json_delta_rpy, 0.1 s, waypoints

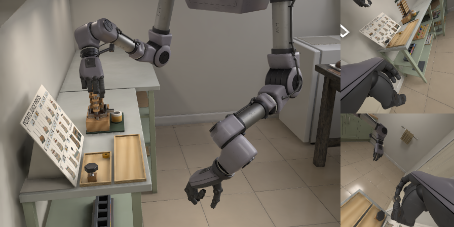R 402 -216 313, 0 0 -100, 50 87 0, 6, tips 15 31 108, 22 59 110, 5 45 63, -12 43 55, -28 40 51. L 359 234 85, 0 0 -100, -26 97 0, 39, tips 15 -20 124, 23 -74 125, 5 -74 125, -11 -40 66, -27 -38 60. Base. Camera 1096 867 757, -64 -67 -37, -72 69 -2

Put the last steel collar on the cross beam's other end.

{"right": {"position": {"x": 0.2, "y": -0.8, "z": -0.1}, "grip": 0.00, "thumb": {"thumb_x": 1.6, "thumb_y": 8.3, "thumb_z": -2.8}, "index": {"index_x": -1.0, "index_y": -9.0, "index_z": -4.9}, "middle": {"middle_x": 0.0, "middle_y": 0.0, "middle_z": -0.1}, "ring": {"ring_x": 0.2, "ring_y": -0.9, "ring_z": 0.9}, "little": {"little_x": 0.2, "little_y": 0.1, "little_z": 0.0}}, "left": {"position": {"x": 0.0, "y": -0.9, "z": -0.1}, "rotation": {"roll": 0.1, "pitch": -0.3, "yaw": 0.4}, "thumb": {"thumb_x": 0.1, "thumb_y": 0.1, "thumb_z": 0.0}, "index": {"index_x": 0.0, "index_y": 0.2, "index_z": 0.1}, "middle": {"middle_x": 0.0, "middle_y": 0.3, "middle_z": 0.1}, "ring": {"ring_x": 0.0, "ring_y": 0.2, "ring_z": 0.2}, "little": {"little_x": -0.4, "little_y": -0.6, "little_z": -0.5}}, "base": {"forward": -0.8, "left": -15.5, "turn_left": -1.7}}
